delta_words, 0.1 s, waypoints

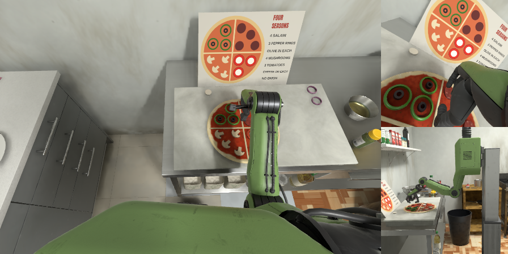R 203 621 402, 0 100 -1, 12 1 99, 25, tips 16 19 107, 17 74 108, 6 44 74, -10 40 66. Camera 1623, 0 88 47, 100 0 0

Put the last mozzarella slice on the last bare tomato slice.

R left 26 away 26 tipaway 0 open 1t501500500i500499500m500500500r500500499
